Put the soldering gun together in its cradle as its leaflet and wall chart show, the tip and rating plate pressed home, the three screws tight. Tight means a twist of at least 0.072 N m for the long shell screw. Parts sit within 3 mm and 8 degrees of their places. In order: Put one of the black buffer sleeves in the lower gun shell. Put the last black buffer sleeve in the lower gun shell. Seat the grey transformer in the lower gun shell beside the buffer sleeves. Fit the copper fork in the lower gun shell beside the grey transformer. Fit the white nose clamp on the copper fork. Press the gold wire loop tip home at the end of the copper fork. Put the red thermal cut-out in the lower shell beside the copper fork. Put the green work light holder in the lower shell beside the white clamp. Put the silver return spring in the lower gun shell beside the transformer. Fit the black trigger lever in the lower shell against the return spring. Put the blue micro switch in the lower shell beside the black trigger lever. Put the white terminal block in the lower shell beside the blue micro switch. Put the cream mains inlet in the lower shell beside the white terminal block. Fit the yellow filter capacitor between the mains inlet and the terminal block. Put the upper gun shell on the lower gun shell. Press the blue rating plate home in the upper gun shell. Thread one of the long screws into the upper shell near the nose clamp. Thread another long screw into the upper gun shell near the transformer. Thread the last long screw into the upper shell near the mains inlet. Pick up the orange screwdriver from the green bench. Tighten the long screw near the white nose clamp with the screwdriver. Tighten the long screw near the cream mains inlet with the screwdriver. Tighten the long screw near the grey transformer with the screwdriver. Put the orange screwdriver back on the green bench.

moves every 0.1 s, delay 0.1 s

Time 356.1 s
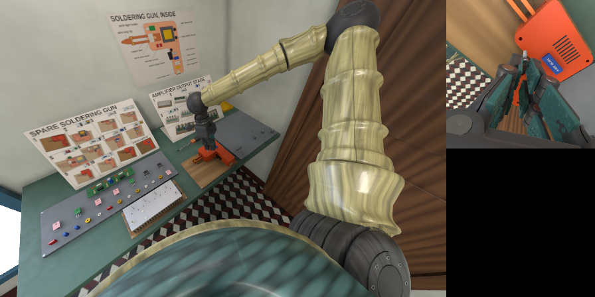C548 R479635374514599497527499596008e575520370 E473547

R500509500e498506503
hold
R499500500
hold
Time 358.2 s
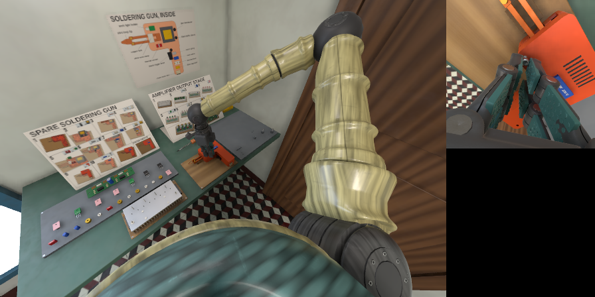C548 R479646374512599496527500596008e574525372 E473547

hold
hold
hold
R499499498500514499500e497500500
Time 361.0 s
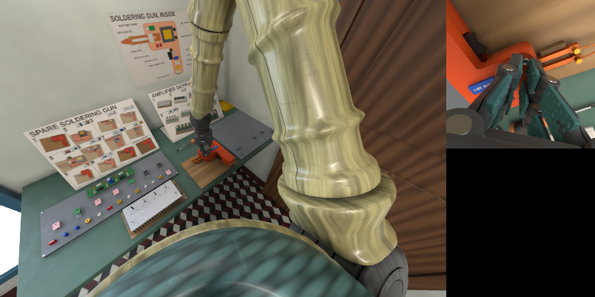C548 R476646379502599514402499521008e499479329 E473547

R507501494500554498500
R507501493500555499500
R506501492500555499500e471507485
R505501492499553499500
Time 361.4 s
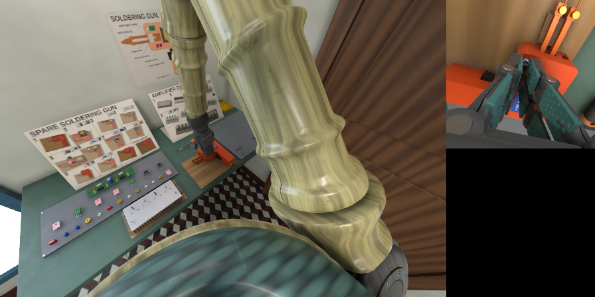C548 R479646377512599507450499587008e485481321 E473547

R503501492499550499500
R502501492500548499500e480508491
R501501492500542498500e489505497
R501501493500534499500e499502503
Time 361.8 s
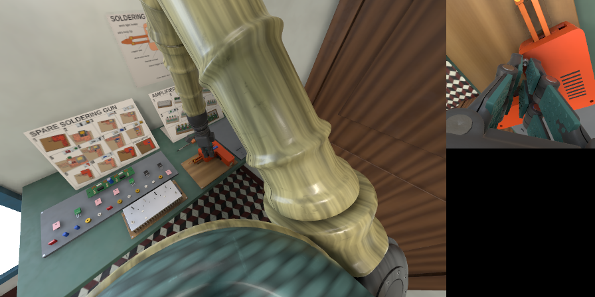C548 R479646374514599497519500598008e478484318 E473547

R501501496500520499500e503501504
Re502501503
hold
hold
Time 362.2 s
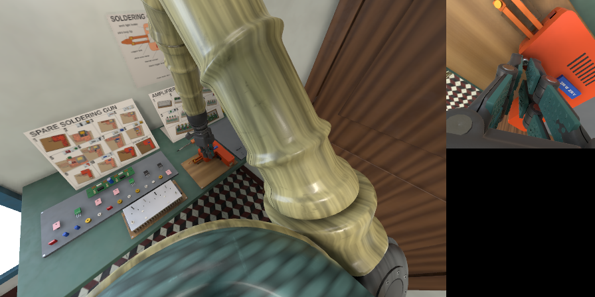C548 R479646373513599495537499593008e479483319 E473547

R501501498499500500514
R501501498499500500508
hold
hold
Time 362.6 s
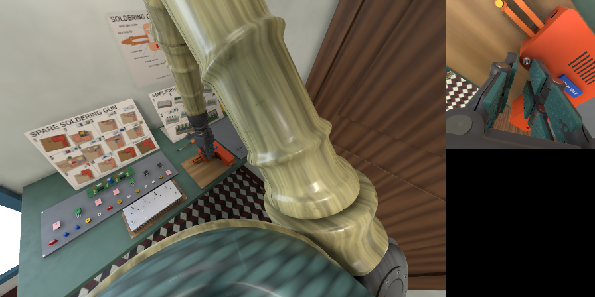C548 R479646373513599495537500593016e480483320 E473547

R500501500500496499500
R501501502500484500500
R501501504499470500500
R500501506499457500500
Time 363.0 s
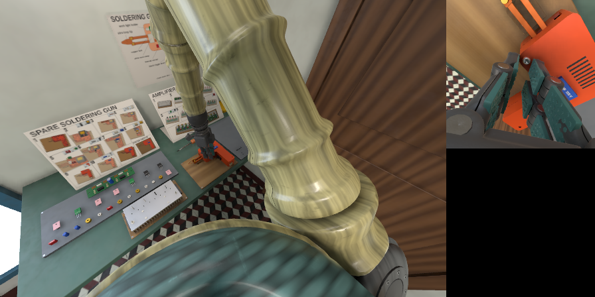C548 R479646374514599498515500599016e482483321 E473547

R499501507499448500500
R497501507499444500500
R496501507500443500500
R494501505500443500500e528496515
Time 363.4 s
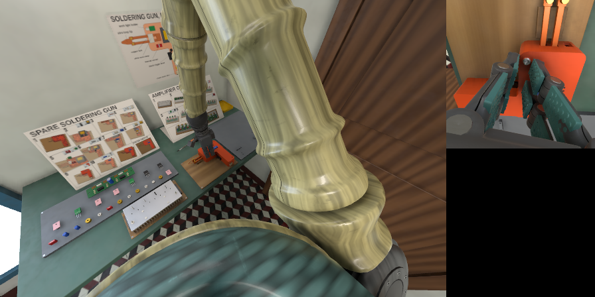C548 R478646377511599509439500579016e490480325 E473547

R493501504499443500500e532497518
R492501502499444500500e534498519
R492501501500445500500e537500521
R492501499500444501500e541502524
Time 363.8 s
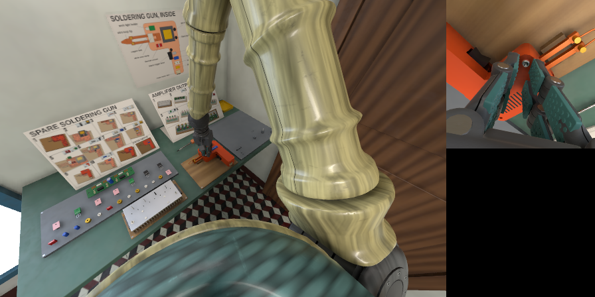C548 R475646379502599514400501505016e505479333 E473547

R492500498499444501500e548505527
R493500497499445501500e556510531
R494500496499445501500e564517534
R495500495500446501500e569525536
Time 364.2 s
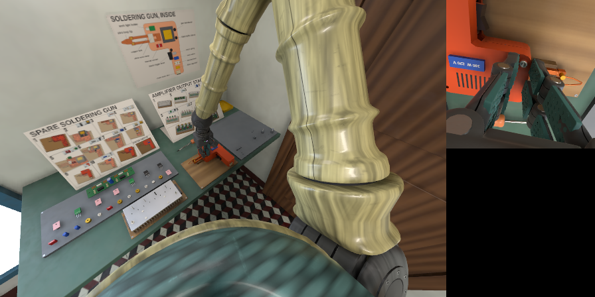C548 R472646377490599509431500428016e529483346 E473547

R496501494500447501500e570533536
R497500493500449501500e565537533
R498500493499451501500e556539528
R500501493499452500500e547539524
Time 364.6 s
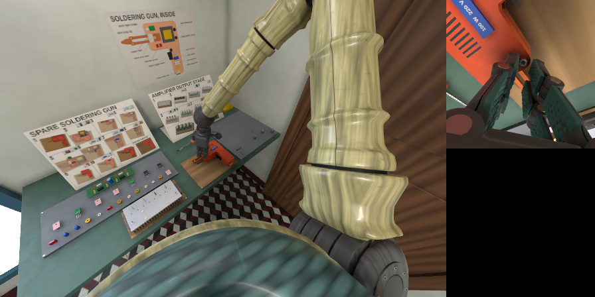C548 R471646374486599499502500400016e556498360 E473547

R502501493500452500500e539537519
R502500493499451501500e531534516
R503500494499451501500e525531514
R504501495499452501500e518527512
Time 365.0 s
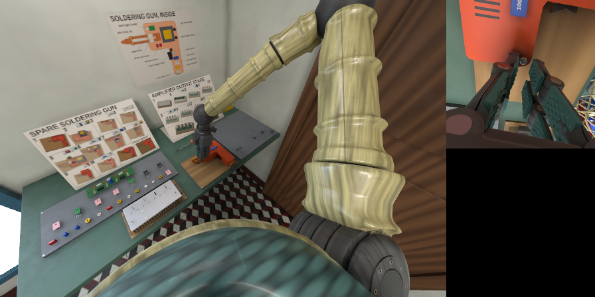C548 R472646371490599490569500428016e570513367 E473547

R506500496500451500500e513523509
R506500496500450500500e509521508
R506500498499449500500e505517507
R507500500499447500500e502514506
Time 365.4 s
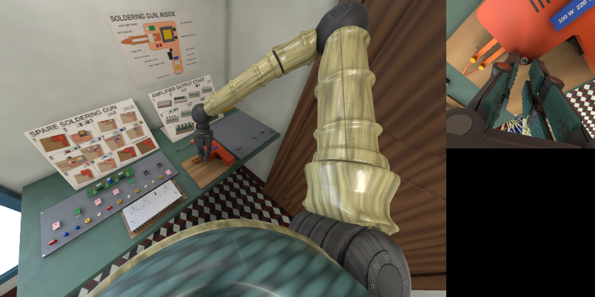C548 R475646370500599486600500495016e574521371 E473547

R507500502500446500500e501513506
R507500503500445500500e499510505
R506500504499445500500e497507504
R504500505499445500500e498506503
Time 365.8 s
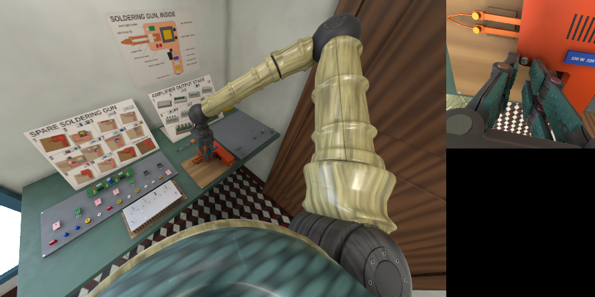C548 R478646372510599490571500571016e574526373 E473547

R503500506500450500500e498505502
R502500505500459500484e499504502
R500500503500475500500e499502501
R500500501500490500500
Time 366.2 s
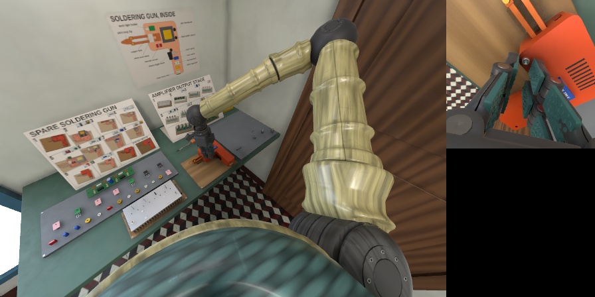C548 R479646374514599497518500598008e574528374 E473547

hold
hold
hold
R499501497500515500500
R498501495500531500500e499499500
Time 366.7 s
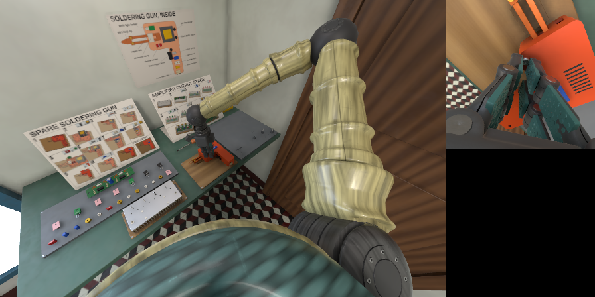C548 R479646374514599497519500598008e574527374 E473547

R497501493501543500500e501498499
R496501493500551500500e501496498
R494501494500554500500e501496498
R493501495500555500500
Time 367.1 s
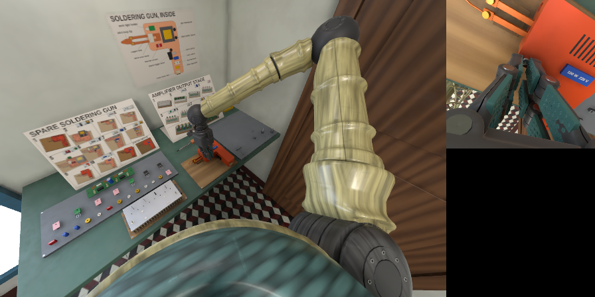C548 R478646371509599489576500564008e575526373 E473547

R493501496500554500500
R493501498500553500500e499489495
R493501499500552500500e498489495
R493501500500551500500e495486494
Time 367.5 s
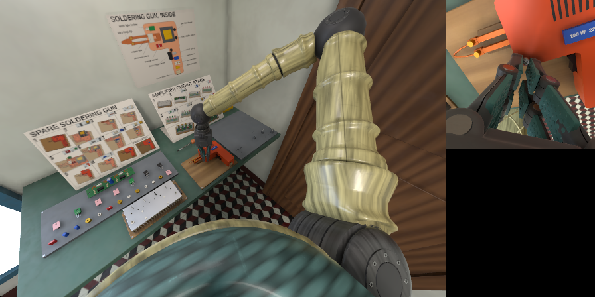C548 R475646370498599486599500489008e574521371 E473547

R494501501499551500500e492481492
R495501502499550500500e488478491
R496501503500550499500e483475490
R497501504500549499500
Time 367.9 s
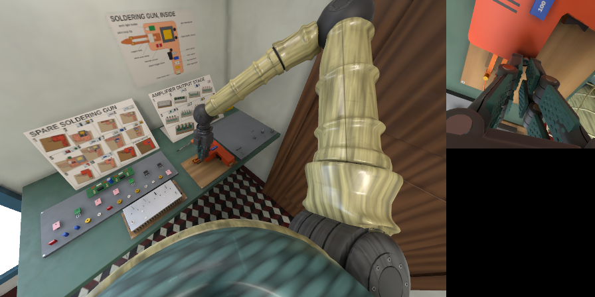C548 R472646372488599491565501424008e569511367 E473547

R498501504499548499500
R499501504499549499500e464466483
R501501504500549499500e457465480
R502502504500549499500e448463476
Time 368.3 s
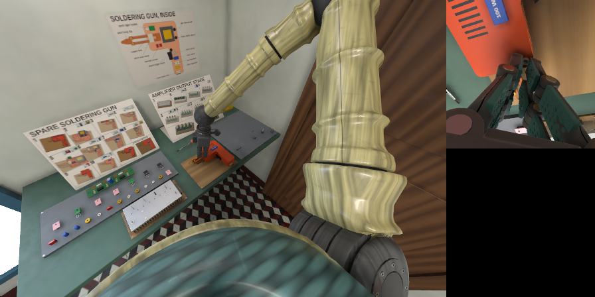C548 R470646375485599501497500400008e555497359 E473547

R503502504499550499500e440464472
R505502503499552499500e433467467
R506502502500555499500e429472464
R507502501500556498500e431480465
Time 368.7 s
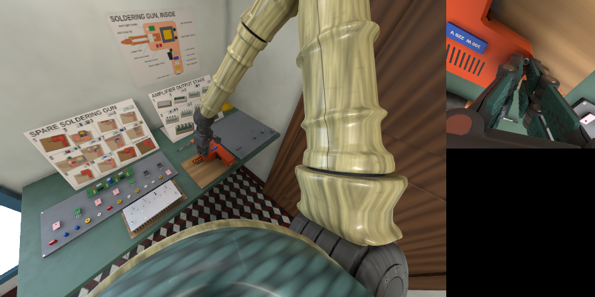C548 R472646378489599510428499430008e528483346 E473547

R508502500499555499500e439487469
R508502498499555499500e447493473
R509502497500556499500e453497476
R508502495500556499500
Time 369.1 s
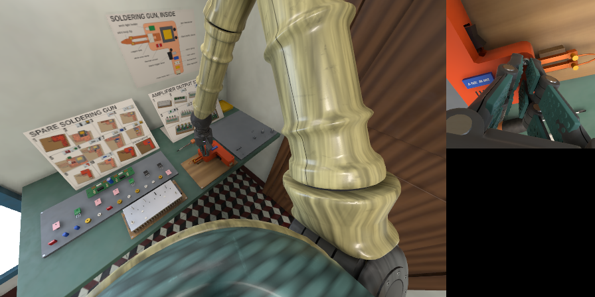C548 R475646379500599514400499507008e506479334 E473547

R508502494500555499500
R507502493500555499500
R506502492500555499500e472504487
R504502491500555499500e475505489
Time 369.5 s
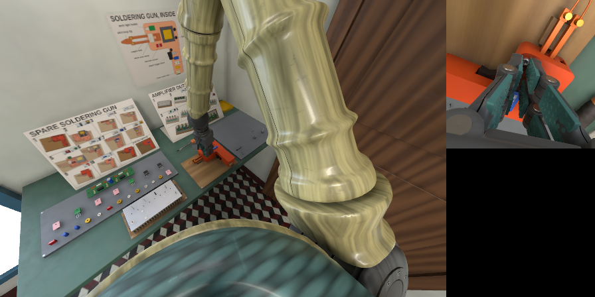C548 R478646377510599509438499579008e494480327 E473547

R503502491499555499500e476506490
R502502491499549499500e478506491
R501502492500540498500e483506493
R500502494500525498500e488504495
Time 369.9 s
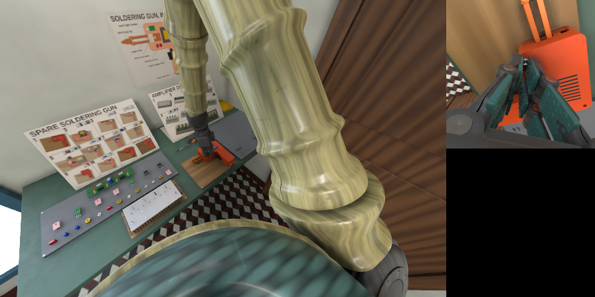C548 R479646374513599499510500600008e486482323 E473547

R501502496499511499500e493503498
hold
R501502498
R501502498499499499514
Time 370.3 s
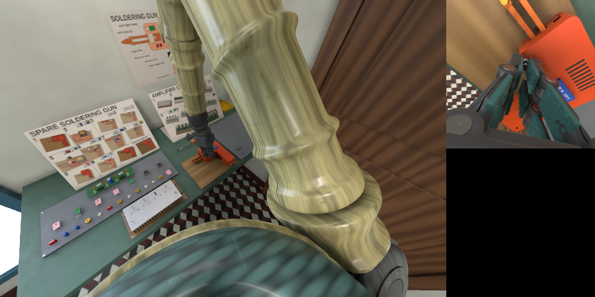C548 R479646374513599497526500597008e485482322 E473547

R501502498499499499508
hold
hold
hold
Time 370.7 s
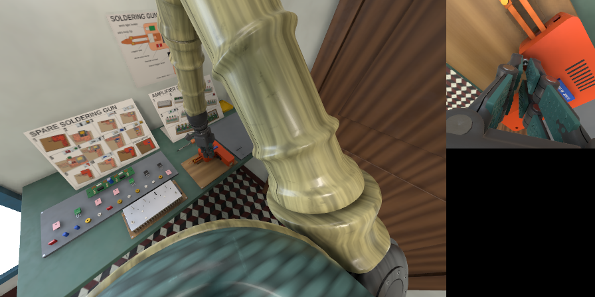C548 R479646374514599497526500597010e485482322 E473547

hold
hold
R501502501500490500500
R501501503500475500500
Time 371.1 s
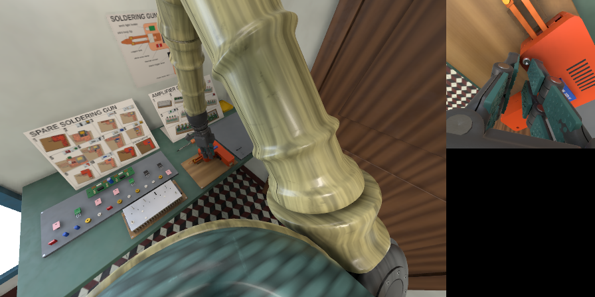C548 R479646374513599498520500598015e486482323 E473547

R500501505499461499500
R498501507499451499500e517497510
R496502507499446500500
R496502506500445500500
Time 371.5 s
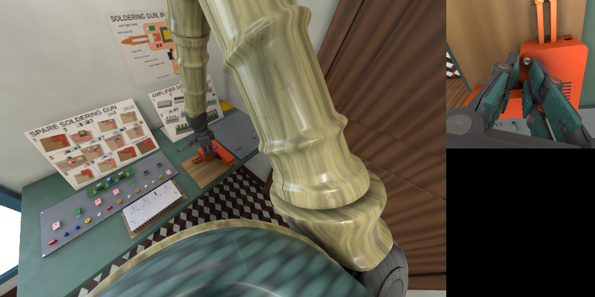C548 R479646377513599507453500588016e493480326 E473547

R494502504500445500500
R492502503499445500500e528499517
R492502502499444500500e534500520
R493501501500445500500e536501520
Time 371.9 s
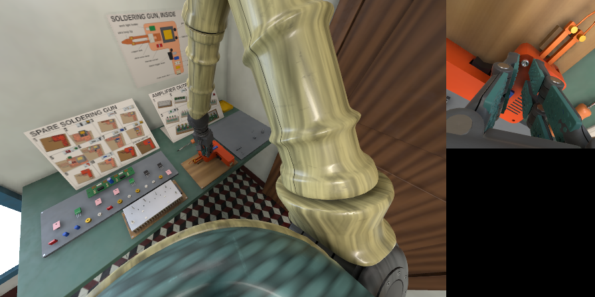C548 R476646379504599514403500524016e504479333 E473547

R493501498500445500500
R492501497500445500500
R492501497499446501500
R493501496499446501500e568521537
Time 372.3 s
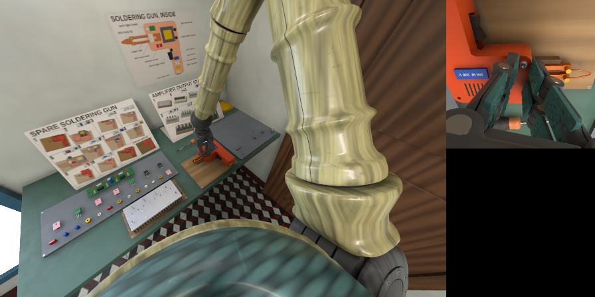C548 R473646377493599512417500444016e525482344 E473547

R495501496500447501500e569528536
R496501495500449501500e565534533
R497501494500451501500e559537530
R498501493500452501500e552538526
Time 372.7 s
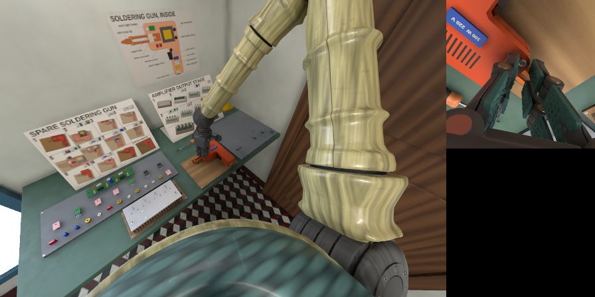C548 R471646375487599503481500402016e553496358 E473547

R500501493499453501500e544538522
R501501493499453500500e537536518
R501501494499452501500e529534515
R503501494499451501500e524530513
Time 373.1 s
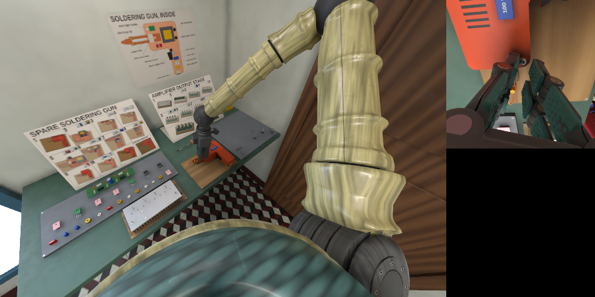C548 R471646372488599493551500414016e569510366 E473547

R505501495499451500500e518527511
R505501495500450500500e513525510
R505501496499449500500e509522509
R506501498499448500500e505516507
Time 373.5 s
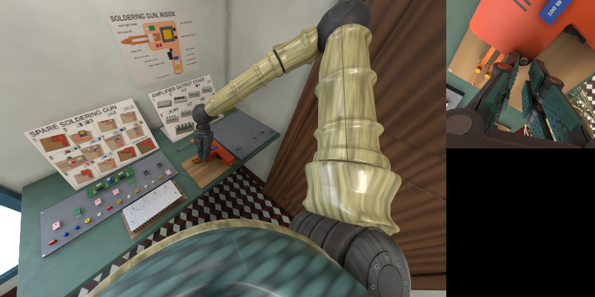C548 R474646370497599487596500473016e575521371 E473547

R507501499499448500500e502514506
R507501501500448500500e500512505
R507501502500447500500e499510505
R506501504499446500500e498508504
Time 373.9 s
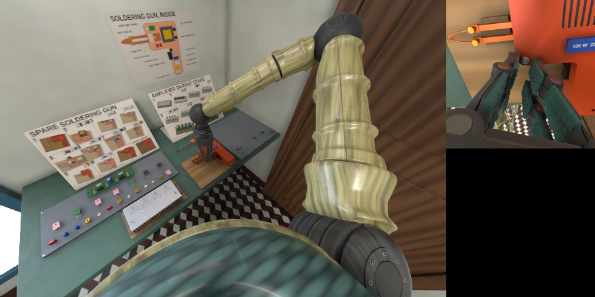C548 R477646371507599488586500550016e575526373 E473547

R504501506499445500500e497507504
R503501506500450500500e498506503
R502501505500458500500e498504502
R501501504500472500484e499503501
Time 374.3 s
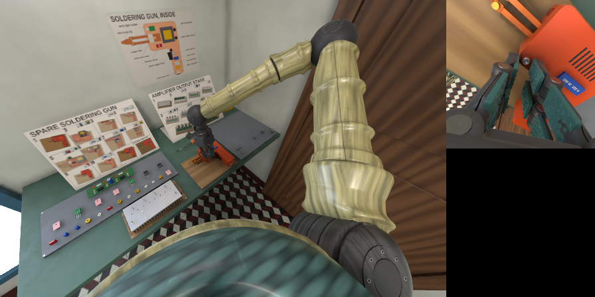C548 R479646373513599496529500596016e575529374 E473547

R500501502500487500500
hold
R499500499
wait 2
R498500497500515500500
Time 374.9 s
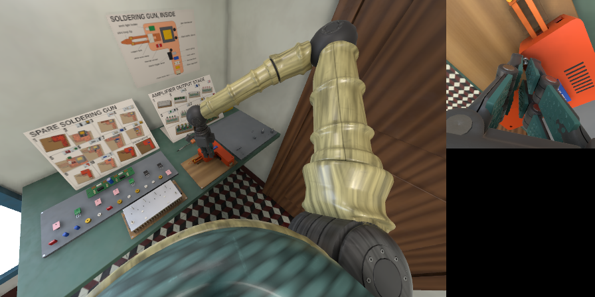C548 R479646374514599498518500598008e575529374 E473547

R497500494500531500500
R496500493500543500500e500498499
R495500493500551500500e502500499
R493500494500554500500e502496498
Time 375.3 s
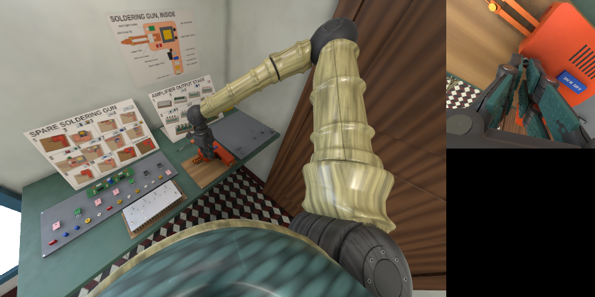C548 R478646372511599491563500578008e575527373 E473547

R493500495500555500500e501492496
R492500496500554500500e501490495
R492500498500552500500e500489495
R493501499500551500500e498487495
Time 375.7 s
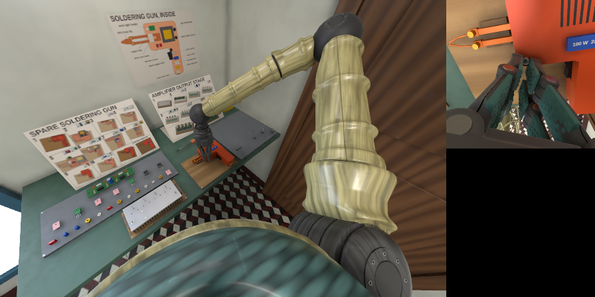C548 R475646370501599486600500506008e575523372 E473547

R493501500500551500500e495484494
R494501502500550499500e492482493
R494501503499550499500e488479492
R496501503500549500500e484475490
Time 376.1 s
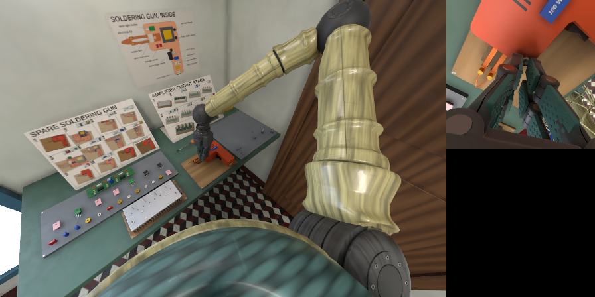C548 R472646371491599489576500435008e572515369 E473547

R497501504500548499500e479472488
R498501504499548499500e472470486
R500501504499548499500e466467484
R501501504500548499500e459465482
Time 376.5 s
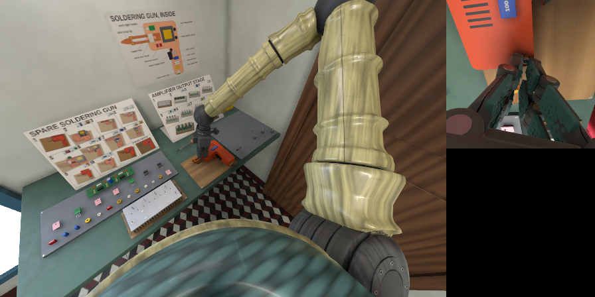C548 R470646374485599498514500401008e561502362 E473547

R502501504500549499500
R504501503499550499500
R505502503499552498500
R506502502499554498500e432472467
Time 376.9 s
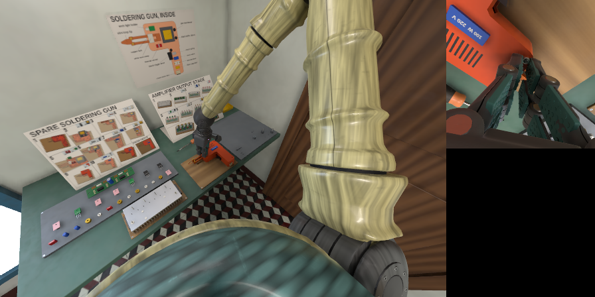C548 R471646377487599508443499418008e537487351 E473547

R507502500500555499500e435479467
R508502499500555499500e440485469
R508502497499555499500
R508502496499555499500
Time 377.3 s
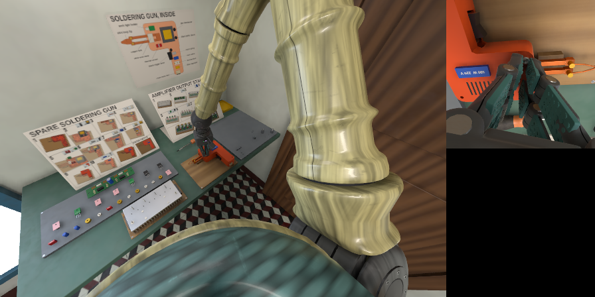C548 R474646379498599514401500487008e513480338 E473547

R508502494500555499500
R507502493500555499500e464501482
R506502492500554499500e471503486
R505502491500554499500e474504488
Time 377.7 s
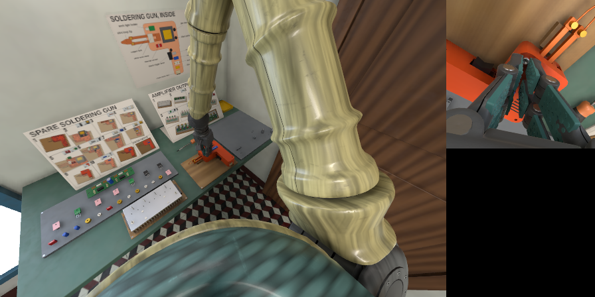C548 R478646378509599511424499565008e498479330 E473547

R504502491499555499500e475505489
R502502490499554499500e476506490
R501502491500548499500e479505492
R500502492500539499500e483505493
